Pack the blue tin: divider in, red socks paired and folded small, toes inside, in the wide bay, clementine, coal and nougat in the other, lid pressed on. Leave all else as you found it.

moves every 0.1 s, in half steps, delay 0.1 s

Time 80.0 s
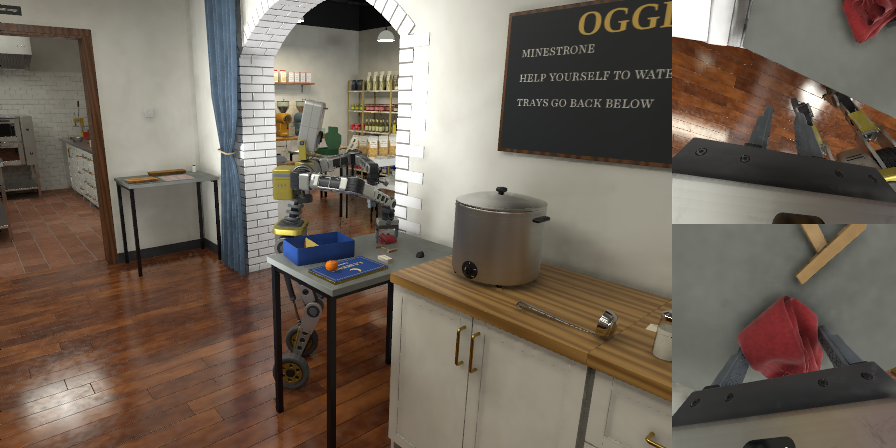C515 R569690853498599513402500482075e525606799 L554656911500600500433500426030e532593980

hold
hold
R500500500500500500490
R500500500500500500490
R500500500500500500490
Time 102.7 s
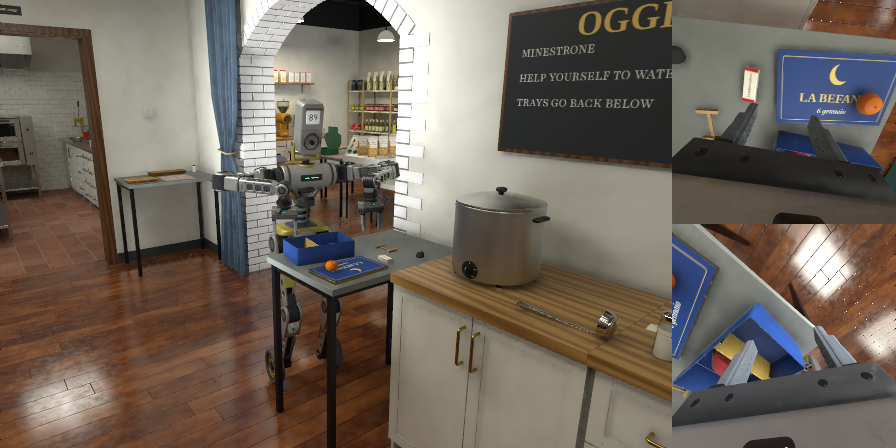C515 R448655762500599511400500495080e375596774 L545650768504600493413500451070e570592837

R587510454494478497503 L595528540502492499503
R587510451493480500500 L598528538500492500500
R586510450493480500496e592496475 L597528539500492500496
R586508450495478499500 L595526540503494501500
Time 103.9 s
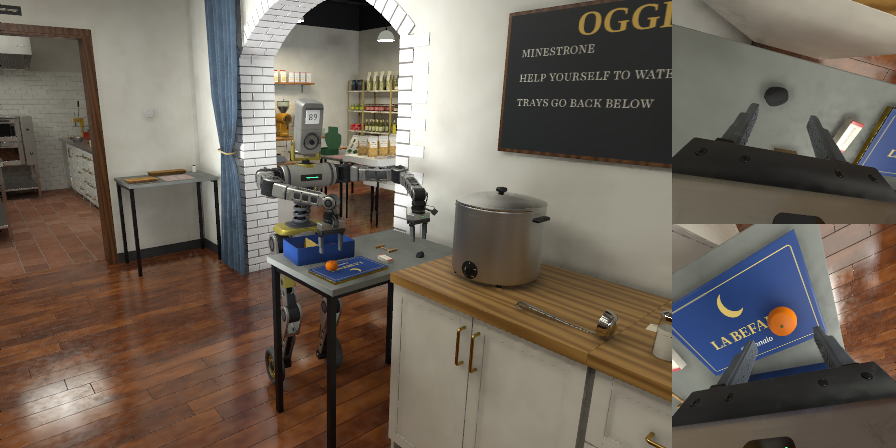C515 R497666736500600501411500454079e431601764 L602670791504600494421499439068e586602864

R502542496 L504550500
R500532500 L499536498
R500518500 L499522498
R500508500
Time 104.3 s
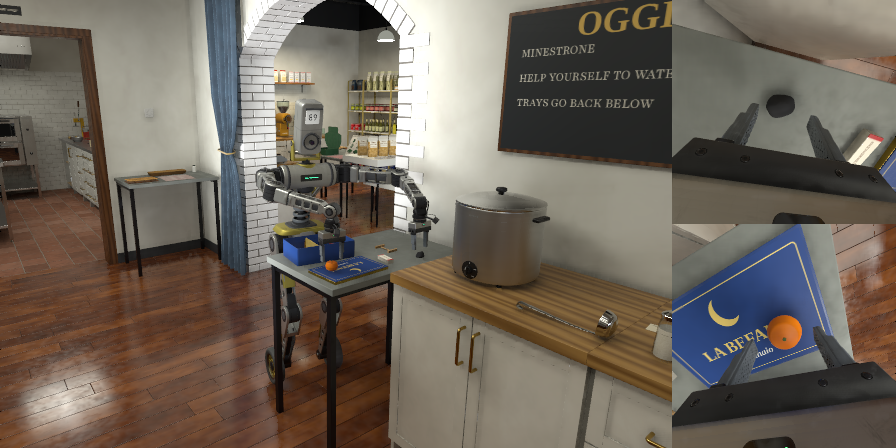C515 R498675735500600500411500454079e433606764 L603679792504600494421500439068e586606863

L500502500
hold
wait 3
L501500502
hold
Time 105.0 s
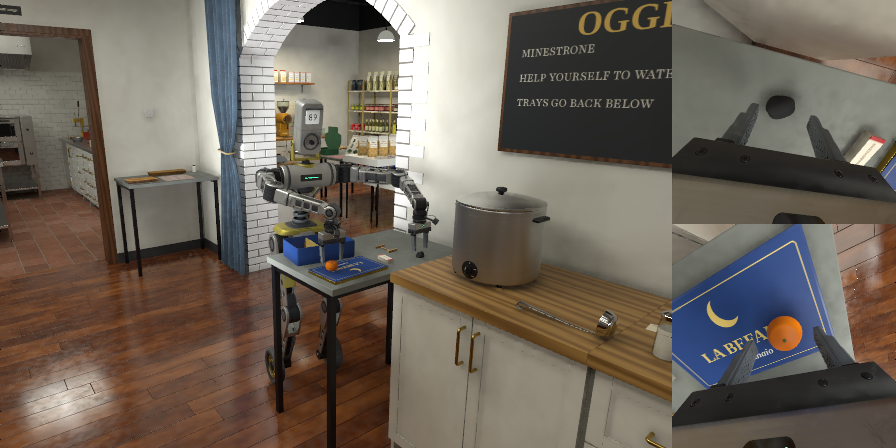C515 R498675735500600500411500454079e434606764 L603680792504600494421500439068e586606863

hold
hold
R498518501498500501495 L502512503502500499495
R498534501 L502526508
R498538501501500502495 L502534508
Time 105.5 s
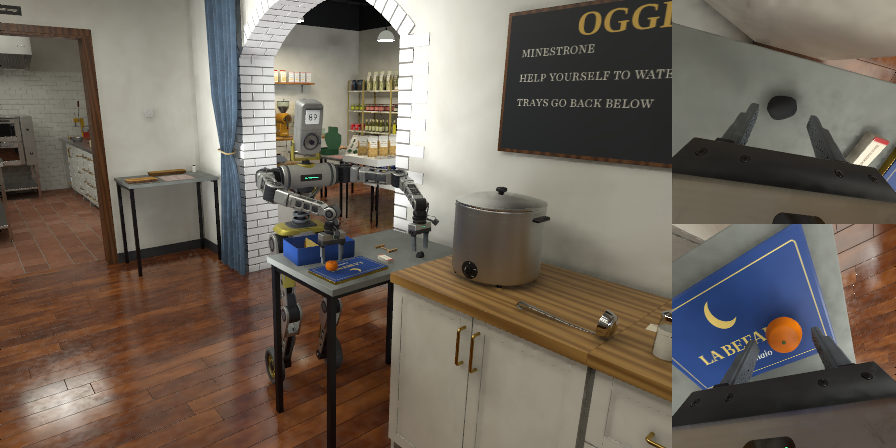C515 R498678735500600500411499454074e434607764 L603682793504600495421500439063e586607863

R497532499 L503530505500498500495
R498526501500500500500 L501524502
R499518498 L500518500
R500512500 L500512500
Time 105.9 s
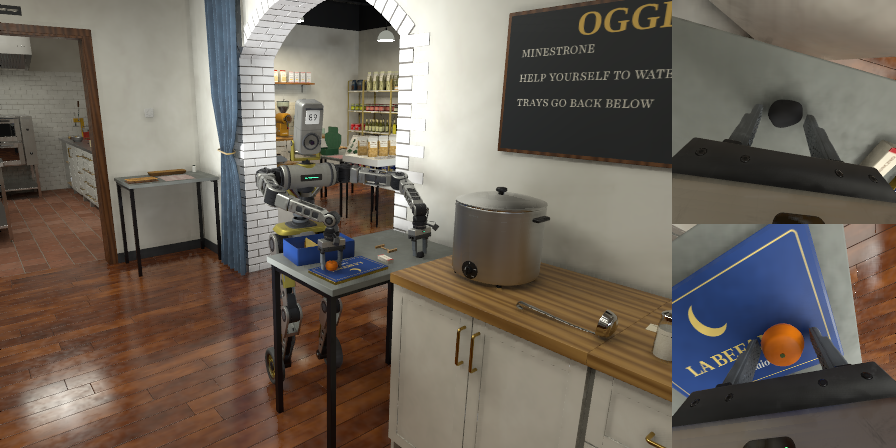C515 R498684735499600500411499454069e435611765 L604688793504600495421500438058e585609863

R498506501 L501508502
R498502501500500500503
L500500500
R500500500500500500495 L500500500500500500495
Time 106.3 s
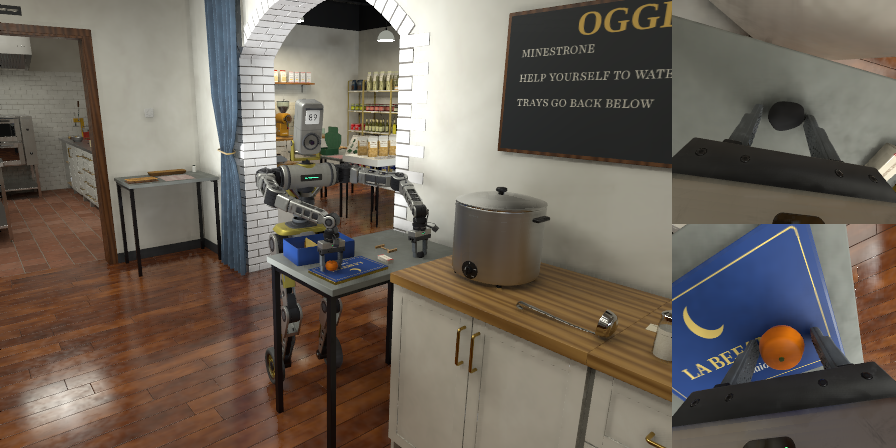C515 R497685735499600500411499454072e435612765 L604689794504600495421500438058e585610862

hold
R500500500500500500495 L500500500500500500495
hold
R500500500500500500495 L500500500500500500495
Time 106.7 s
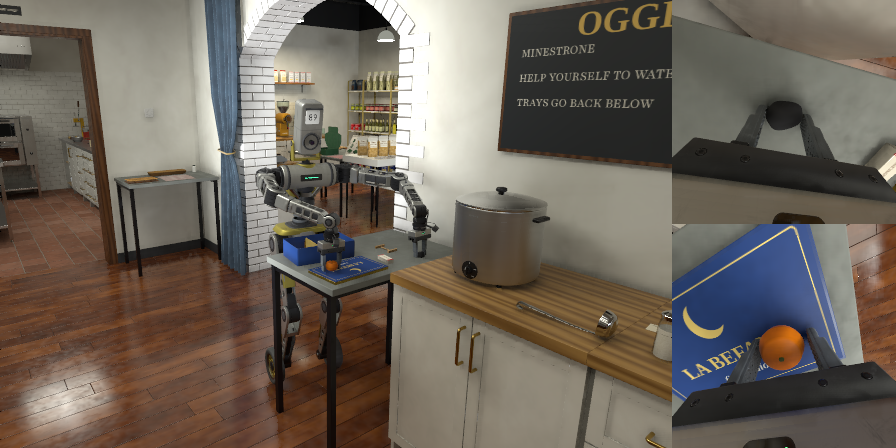C515 R497685735499600500411499454062e435612765 L604689794504600495421500438048e585610862

hold
R500500500500500500495 L500500500500500500495
hold
R500500500500500500495
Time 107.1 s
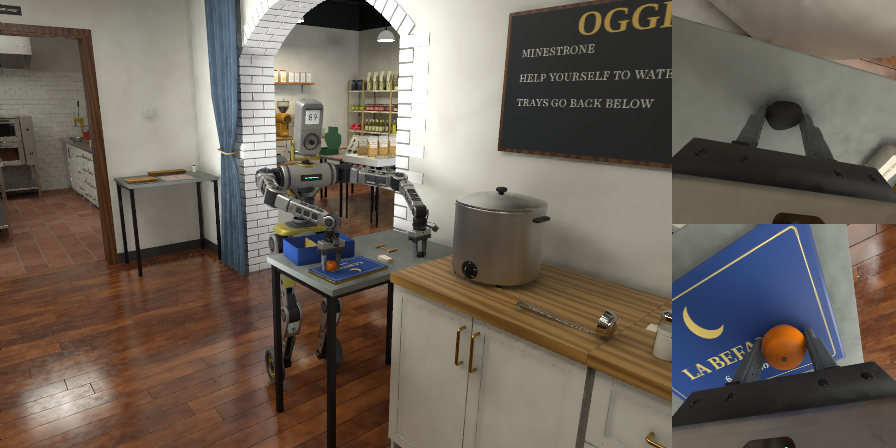C515 R497685735499600500411499454053e435612765 L604689794504600495421500438047e585610862

hold
R500494500500500500495 L500494500
R500464500 L500462500
R498430501 L498428501
R498414504 L497412499e507458517
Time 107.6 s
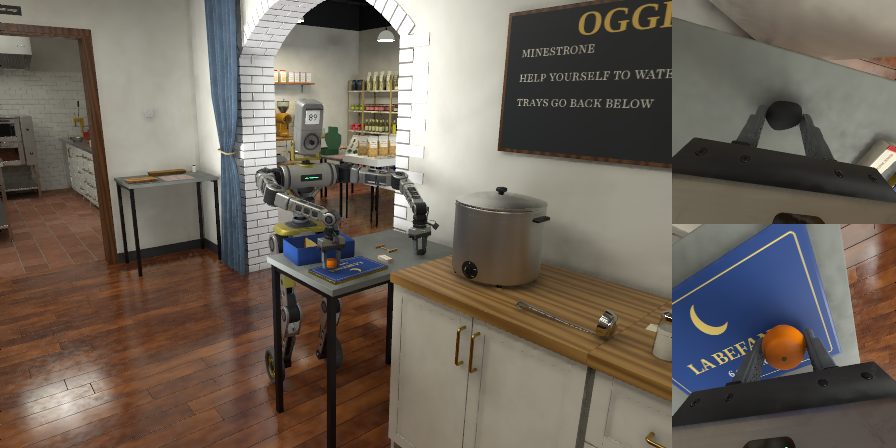C515 R497680735499600500411499454052e434610765 L604684794504600495421500438047e585609863

R495416507 L495414496e503462510
R487432514 L485422495500502500500e502468511
R477450527 L469436495e501474506
R463472547 L444458491500504500500e499478498
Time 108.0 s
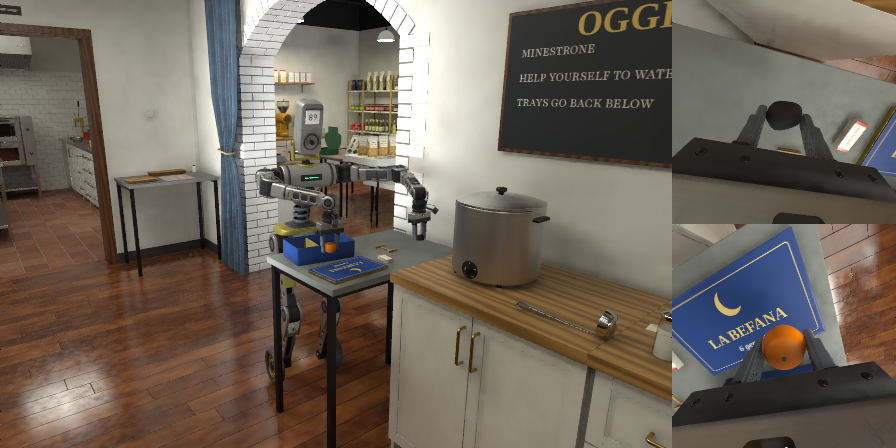C515 R495664738499600500411499454052e429601763 L601666793505600494421500439047e586601866

R449488560 L424478484501506502500
R441502569e429484497 L407490480501506502500
R438506576 L397496479500506500500
R437508578 L397500479500506500500
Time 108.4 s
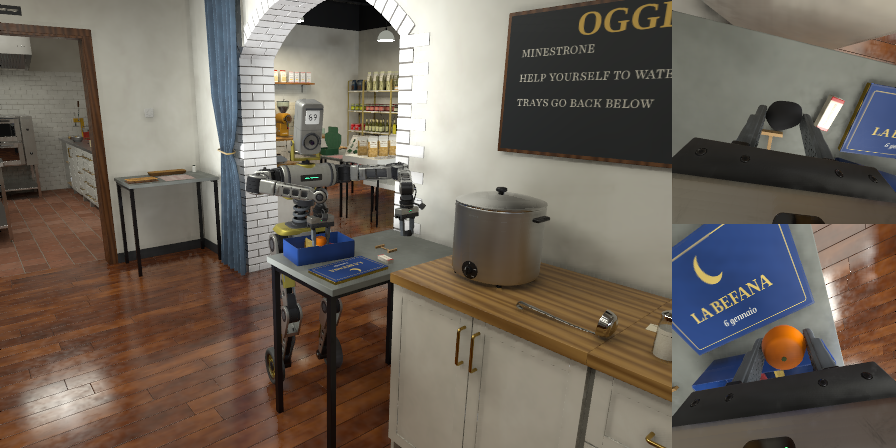C515 R484662751499600499411499454052e415597762 L584661789504600495419500442047e586598864

R439506577 L400502479501508502500
R442504568 L400500479501508502500
R450504557 L400498479501506502500
R465504539 L399496478501506502500e474488451
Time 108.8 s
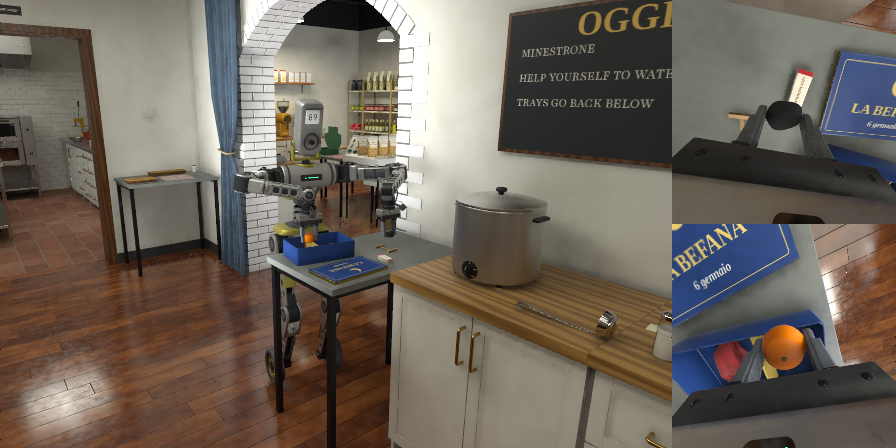C515 R471663767500600499411499454052e401596763 L562661784504600495416501446047e583597856

R479502524e480496505 L399496478500508500500
R491500512 L399496478500508500500
R498500504 L401498477501506502500
L409500479501506502500
